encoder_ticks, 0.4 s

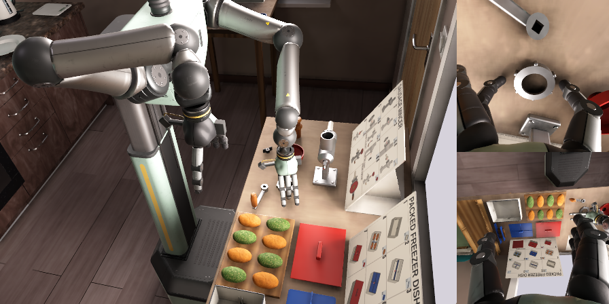R joints 22 130 -3 126 -84 42 29, 310 -454 475, 0 0 -100, 0 100 0, 126, tips 0 -75 145, 23 74 147, 0 74 147, -23 74 147. L joints 79 -7 -119 79 -61 -6 103, 430 -75 17, 1 0 -100, -29 96 0, 92, tips 0 55 145, 23 -103 129, 0 -54 146, -23 -101 130. Torso joints 836. Base. Camera 613 -1110 1154, -26 69 -67, 96 25 -11
2298,3523,2012,3483,1093,2531,2382,126,0,-75,145,23,74,147,0,74,147,-23,74,147,2944,1973,690,2943,1358,1978,3224,92,0,55,145,23,-103,129,0,-54,146,-23,-101,130,836,0,0,2048

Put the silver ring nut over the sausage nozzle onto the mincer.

2297,3523,2013,3482,1094,2531,2382,126,0,-75,145,23,74,147,0,74,147,-23,74,147,2941,1974,690,2943,1358,1970,3234,73,0,45,145,23,-102,129,0,-43,146,-23,-103,129,836,0,0,2048
